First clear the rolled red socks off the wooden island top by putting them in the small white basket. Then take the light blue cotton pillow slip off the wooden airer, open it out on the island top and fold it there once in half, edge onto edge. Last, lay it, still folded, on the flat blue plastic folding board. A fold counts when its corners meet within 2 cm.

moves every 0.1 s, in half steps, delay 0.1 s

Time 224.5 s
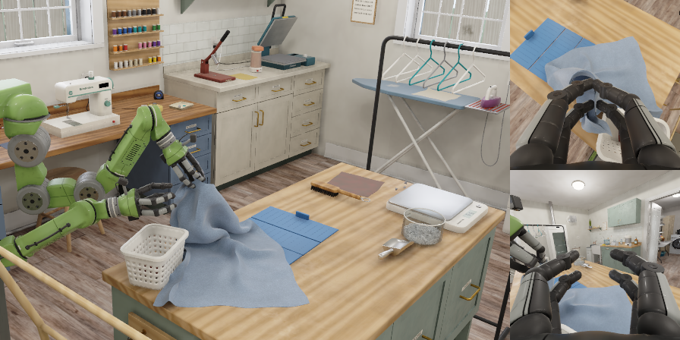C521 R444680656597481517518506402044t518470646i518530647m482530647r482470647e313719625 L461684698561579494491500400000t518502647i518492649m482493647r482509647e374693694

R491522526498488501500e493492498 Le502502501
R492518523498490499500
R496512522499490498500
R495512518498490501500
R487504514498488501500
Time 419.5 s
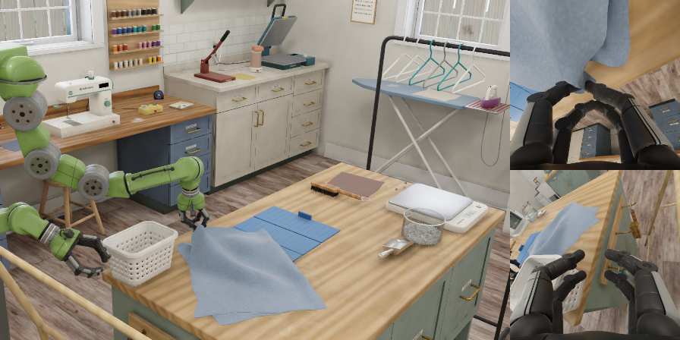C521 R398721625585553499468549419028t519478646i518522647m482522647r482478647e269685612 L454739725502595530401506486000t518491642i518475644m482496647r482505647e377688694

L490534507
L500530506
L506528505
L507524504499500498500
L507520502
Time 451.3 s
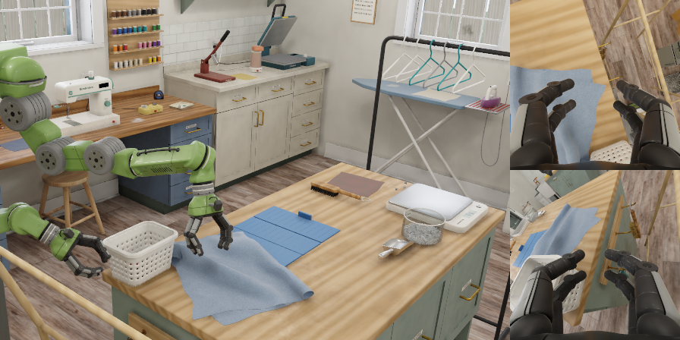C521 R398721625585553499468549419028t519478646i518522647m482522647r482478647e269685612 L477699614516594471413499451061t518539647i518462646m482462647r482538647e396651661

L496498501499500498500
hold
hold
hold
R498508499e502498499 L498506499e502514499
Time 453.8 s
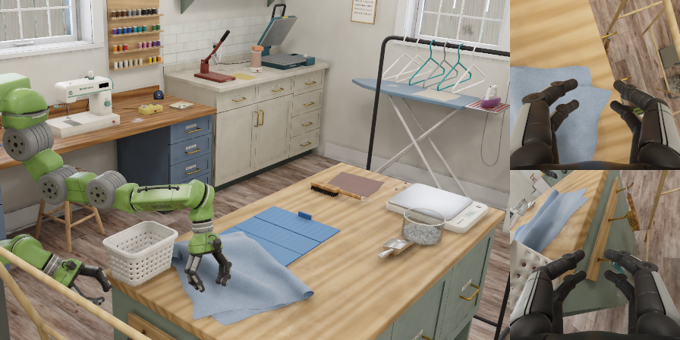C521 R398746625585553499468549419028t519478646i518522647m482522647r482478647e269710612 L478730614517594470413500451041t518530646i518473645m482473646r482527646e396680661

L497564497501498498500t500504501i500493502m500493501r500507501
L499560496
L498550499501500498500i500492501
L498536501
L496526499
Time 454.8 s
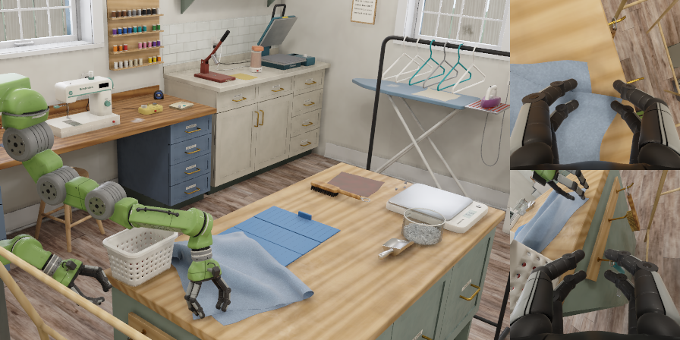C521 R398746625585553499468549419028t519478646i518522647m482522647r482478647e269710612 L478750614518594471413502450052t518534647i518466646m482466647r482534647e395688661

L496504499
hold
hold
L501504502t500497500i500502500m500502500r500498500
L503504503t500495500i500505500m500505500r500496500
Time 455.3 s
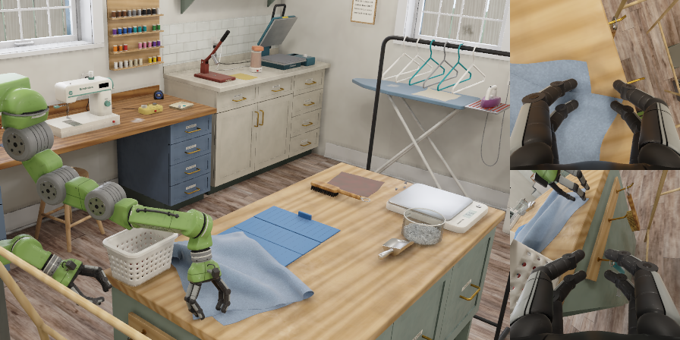C521 R398746625585553499468549419028t519478646i518522647m482522647r482478647e269710612 L478750614518594471413502450051t518533647i518466646m482466646r482534646e395687661

L503502503t500495500
L503502503t500495500i500505500m500505500
L504502505t500495500i500505500m500505500r500496500
L504502505t500495500i500505500m500505500r500496500
L503502503t500495500i500505500m500504500r500496500
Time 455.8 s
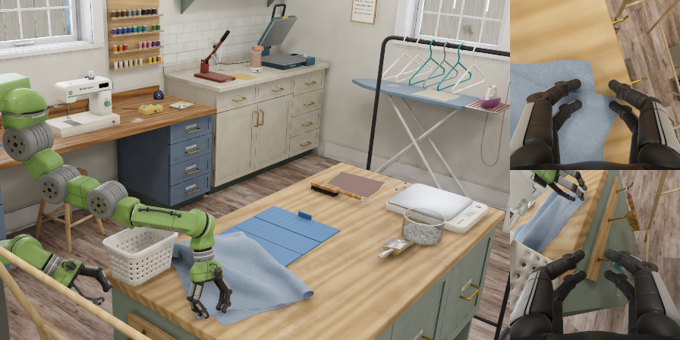C521 R398746625585553499468549419028t519478646i518522647m482522647r482478647e269710612 L480750614518594471413502450036t518525647i518473647m482473646r482530646e396686661

L503502503t500495500i500505500m500504500r500496500
L501502504t500495500i500505500m500504500r500496500
L502502506t500495500i500505500m500504500r500496500
L504502505t500495500i500505500m500504500r500496500
L504502505t500495500i500505500m500504500r500496500
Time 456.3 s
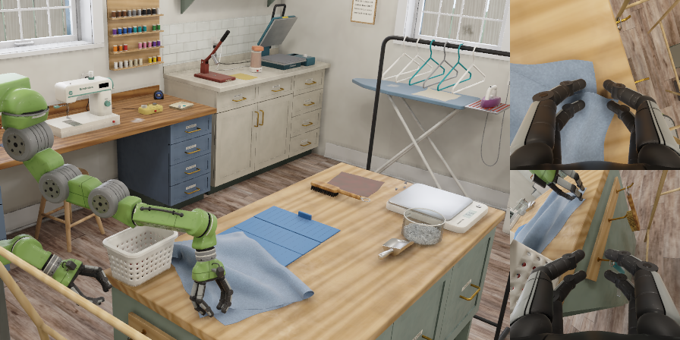C521 R398746625585553499468549419028t519478646i518522647m482522647r482478647e269710612 L481750615519594471413502450021t518518647i518480647m482478646r482527646e398685661

L504502505t500495500i500505500m500504501r500496500
Lt500495500i500505500m500504501r500495500
L499502504t500495500i500505500m500504501
L499502502t500495500i500505500m500504500r500495500
Lt500495500i500505500m500505500r500495500
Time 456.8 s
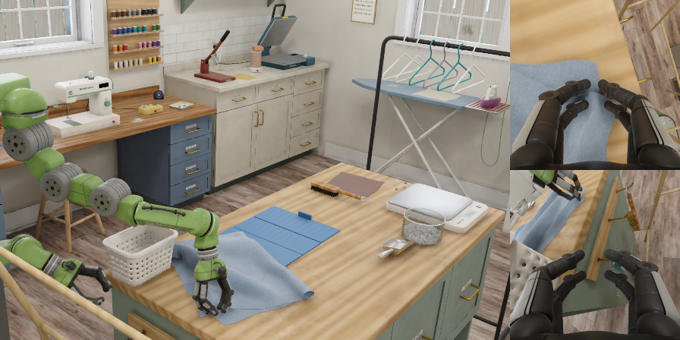C521 R398746625585553499468549419028t519478646i518522647m482522647r482478647e269710612 L483750616519594471413502450007t518510647i518487647m482484647r482523647e399684661

Lt500495500i500505500m500505500r500495500
Lt500495500i500505500m500505500r500495500
Lt500495500i500505500m500505500r500494500
Lt500494500i500506500m500506500r500494500
Li500507499m500501499r500493499
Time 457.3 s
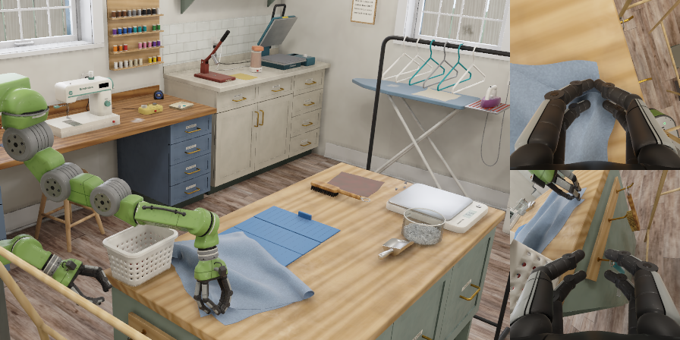C521 R398746625585553499468549419028t519478646i518522647m482522647r482478647e269710612 L483749616519594471413502450000t518504648i518491648m482486647r482520648e399684661

Li500508499m500501499r500492499
Lt500496498r500492499
Li500508498m500501500r500492499
Lm500501500r500492499
Lr500495499
Lt500487494i500518491m500513495r500486494
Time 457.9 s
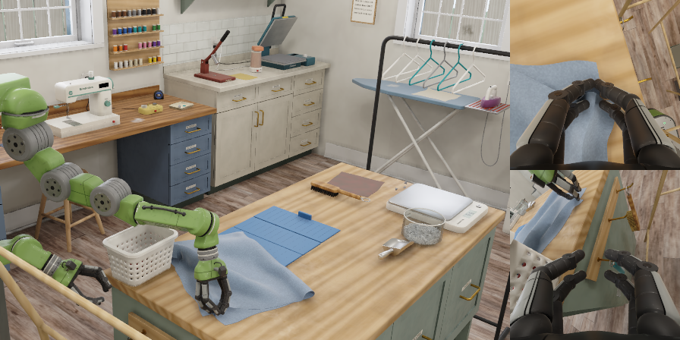C521 R398746625585553499468549419028t519478646i518522647m482522647r482478647e269710612 L483749616519594471413502450000t518505648i518493649m482484647r482514648e399684661

Lt500476486i500534479m500530485r500471483
Lt500466476i500546463m500543472r500458470
Lt500464473i500549458m500539472r500460470
L496502501t500465474m500538473r500461471
Lm500537473
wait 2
L496492501499500498500
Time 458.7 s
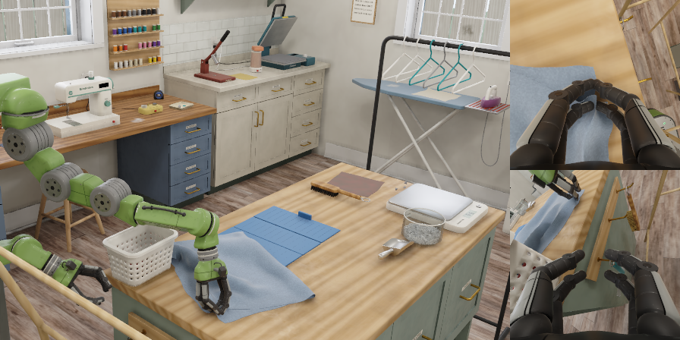C521 R398746625585553499468549419028t519478646i518522647m482522647r482478647e269710612 L482750616519594471413502450000t518502647i518493648m482492643r482508644e399684661

L499482502498500499500
L499472502496500499500
L501464502495500497500
L502456499495498497500
L506448500495496497500
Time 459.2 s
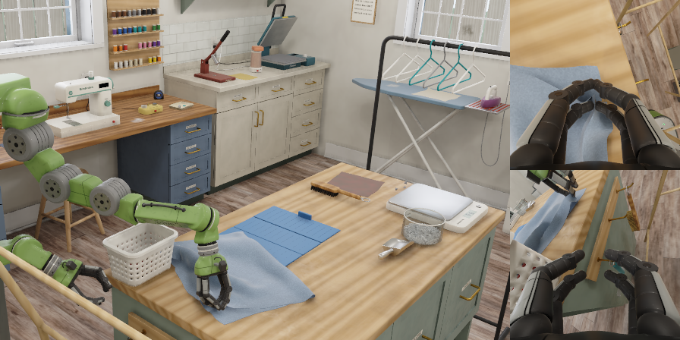C521 R398746625585553499468549419028t519478646i518522647m482522647r482478647e269710612 L483744616520593468413502450000t518502647i518493648m482492644r482506644e398684663

L508442500495496497500
L508442500495496497500m500538472
L510440499495496497500
L512440499495496497500e506478500
L513452494494494495500e510484497
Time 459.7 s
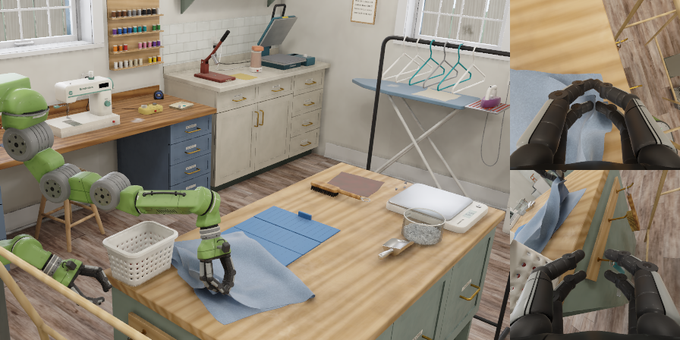C521 R398746625585553499468549419028t519478646i518522647m482522647r482478647e269710612 L486730616523591465415502447000t518502647i518493648m482491644r482506644e399678663

L515472487494494495500e509488495
Re502500499 L519496478494494495500e512494490
L523512472494494493500
L524520470496492493500
L523520470496492493500
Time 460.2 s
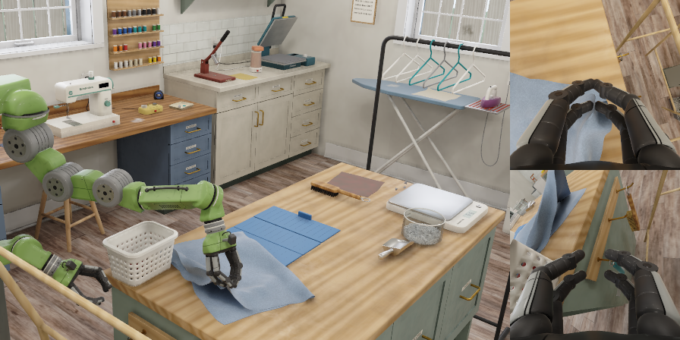C521 R398746625585553499468549419028t519478646i518522647m482522647r482478647e269710612 L492727611529588462418502442000t518502647i518493648m482491644r482506644e402677661

L519516473496494493500
L513512481496496495500
L505506490497496497500
hold
hold
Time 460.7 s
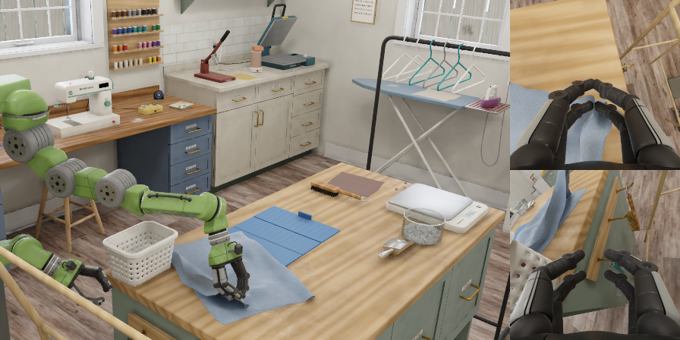C521 R398746625585553499468549419028t519478646i518522647m482522647r482478647e269710612 L497731606534586461421503439000t518502647i518493648m482491644r482505643e403676659

hold
L496498499r500464473
hold
hold
hold
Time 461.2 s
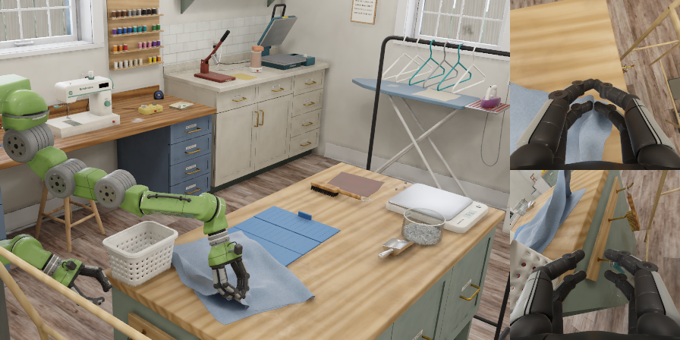C521 R398746625585553499468549419028t519478646i518522647m482522647r482478647e269710612 L497731606534586461421503438000t518502647i518493648m482491645r482505643e403676659

hold
hold
hold
hold
Lm500539471
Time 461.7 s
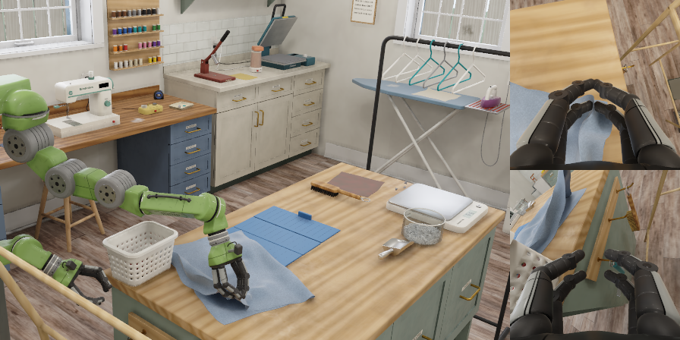C521 R398746625585553499468549419028t519478646i518522647m482522647r482478647e269710612 L497730606534585461421503438000t518502647i518493648m482491645r482505643e403676659

hold
hold
hold
hold
hold
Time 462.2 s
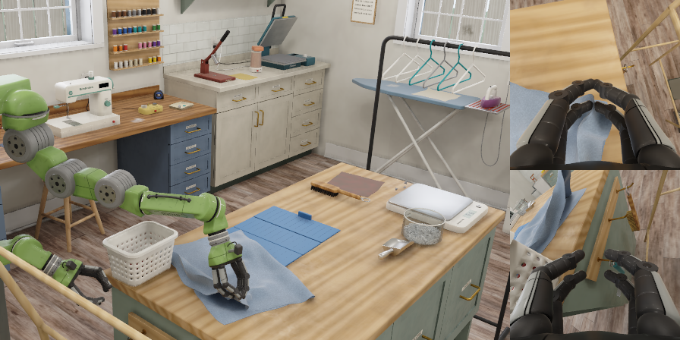C521 R398746625585553499468549419028t519478646i518522647m482522647r482478647e269710612 L497731606534586461421503438000t518502647i518493648m482491645r482504643e403676659

hold
hold
hold
hold
hold
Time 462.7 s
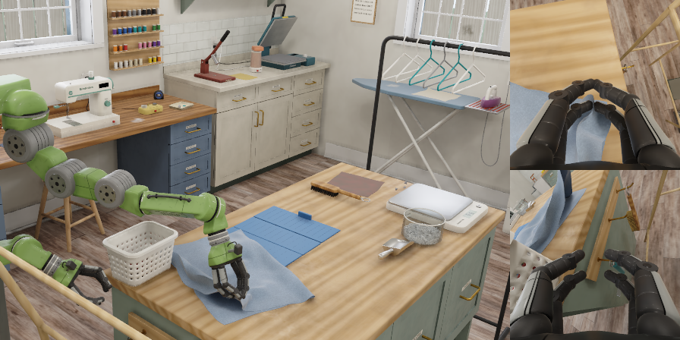C521 R398746625585553499468549419028t519478646i518522647m482522647r482478647e269710612 L497731606534586461421503438000t518502647i518493648m482490645r482504642e403676659

Lm500540470
hold
hold
hold
hold
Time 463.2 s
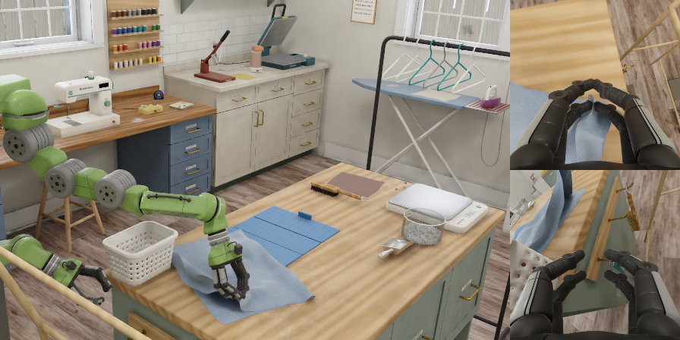C521 R398746625585553499468549419028t519478646i518522647m482522647r482478647e269710612 L497731606534585461421503438000t518502647i518493648m482490645r482504643e403676659

hold
hold
hold
hold
hold
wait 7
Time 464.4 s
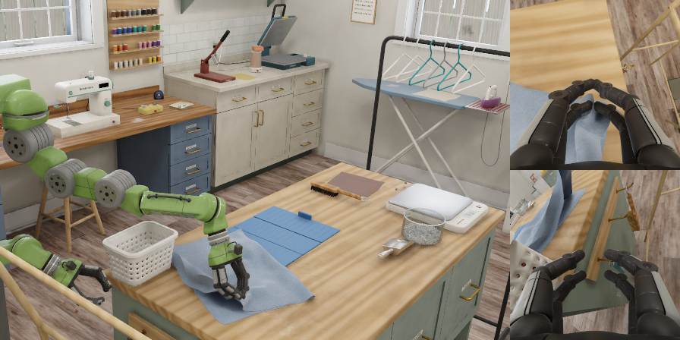C521 R398746625585553499468549419028t519478646i518522647m482522647r482478647e269710612 L497731606534586461421503438000t518502647i518493648m482490645r482505643e403676659

hold
hold
hold
hold
hold
hold
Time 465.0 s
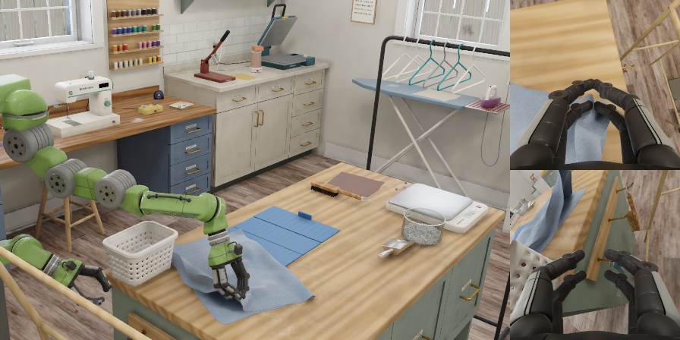C521 R398746625585553499468549419028t519478646i518522647m482522647r482478647e269710612 L497731606534586461421503438000t518502647i518493648m482490645r482505643e403676659

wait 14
L493506496
L488516493
L485522490
L485522490
L485524490
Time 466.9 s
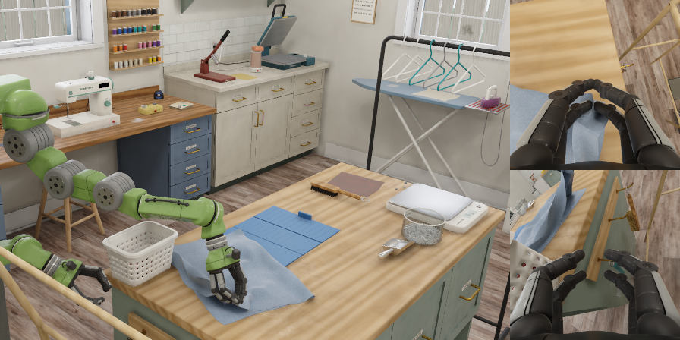C521 R398746625585553499468549419028t519478646i518522647m482522647r482478647e269710612 L495735604534586461421503438000t518502647i518493648m482490645r482505643e401679658

L485524492
L490520495
L492520500
L494520502
L494520502
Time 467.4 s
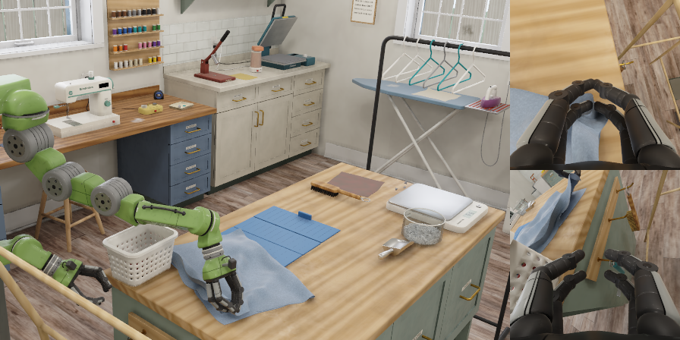C521 R398746625585553499468549419028t519478646i518522647m482522647r482478647e269710612 L493741603534586461421503438000t518502647i518493648m482490645r482505643e400683658

L496518499
L496516499
L496508499
hold
hold
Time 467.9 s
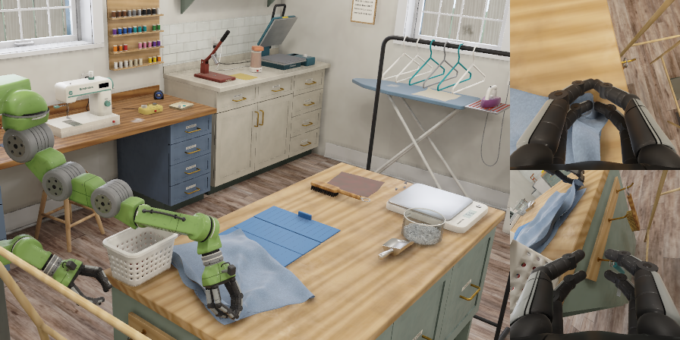C521 R398746625585553499468549419028t519478646i518522647m482522647r482478647e269710612 L493745603534585461421503438000t518502647i518493648m482490645r482505643e400684658

L496496501
hold
L496496501
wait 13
L494502500
L491506498
L494506500
L499504504
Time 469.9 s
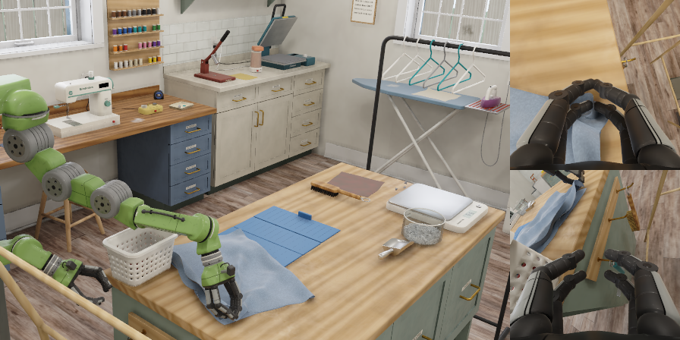C521 R398746625585553499468549419028t519478646i518522647m482522647r482478647e269710612 L492746603534585461421503438000t518502647i518493648m482490645r482505643e400685658

L502504508
L504504507
L506502507
L504506507
L504506507
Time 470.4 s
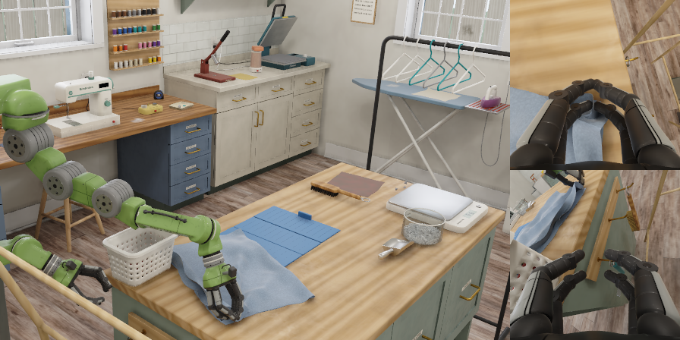C521 R398746625585553499468549419028t519478646i518522647m482522647r482478647e269710612 L494747605534586461421503438000t518502647i518493648m482490645r482505643e401683658

L500506506
L499502502
hold
hold
hold
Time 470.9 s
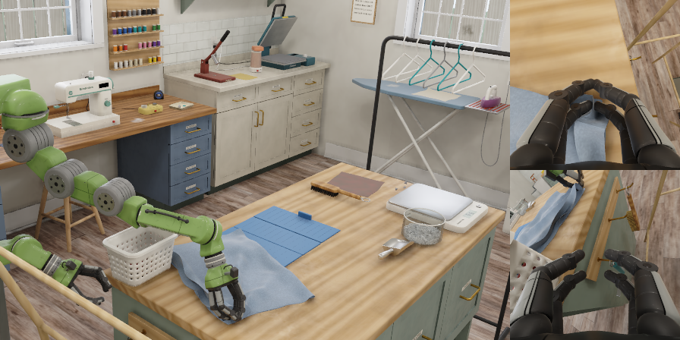C521 R398746625585553499468549419028t519478646i518522647m482522647r482478647e269710612 L495748605534585461421504438000t518502647i518493648m482490645r482505643e402683658

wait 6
L496504501498500501500
L495506504496500499500
L495506504
L495508504
hold
hold
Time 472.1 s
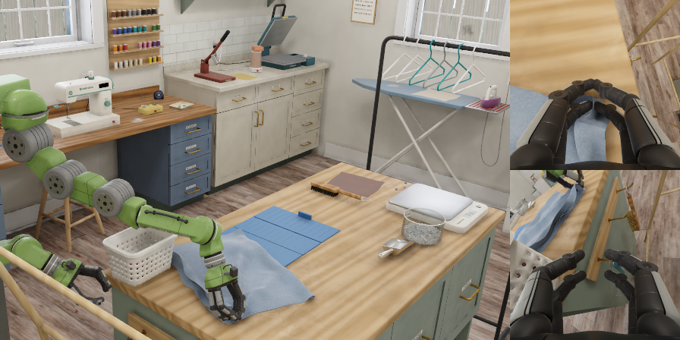C521 R398746625585553499468549419028t519478646i518522647m482522647r482478647e269710612 L495748606535585460421503438000t518502647i518493648m482490645r482505643e402684659

hold
Lt500467476i500548460m500539471r500465474
Lt500480485i500534475m500528482r500477485
Lt500504496i500506493m500505496r500500499
Lt500519499i500485498m500489501r500516503
Lt500518501i500483500m500486502r500519504
Lm500483503r500518503
Lt500506501m500484503r500512502
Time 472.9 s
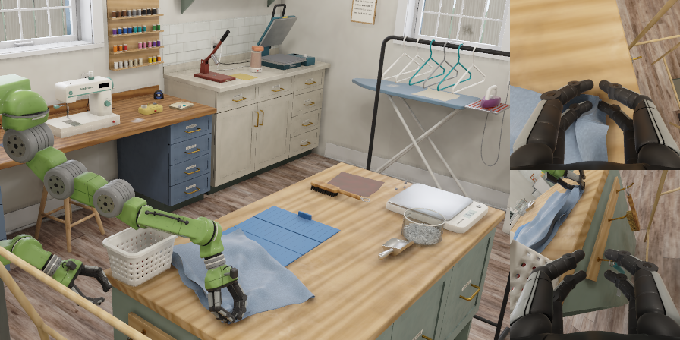C521 R398746625585553499468549419028t519478646i518522647m482522647r482478647e269710612 L495749606535585460421503438021t518519646i518482646m482484645r482517646e402684659

Lm500488501r500509501
Lm500491501
Li500499500
Lm500497501
Lm500499501r500503501
